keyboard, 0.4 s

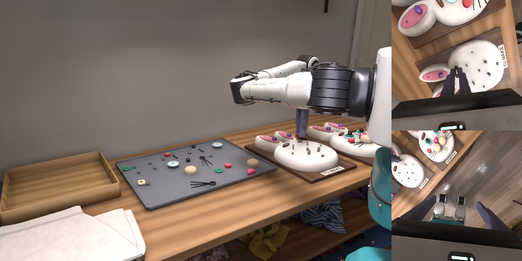R 672 147 792, 0 100 0, 90 0 -45, 128. L 390 391 1072, 0 100 0, 24 0 -97, 12. Base. Camera 1238, -1 33 95, 100 3 0

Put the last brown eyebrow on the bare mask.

L> f10 x5
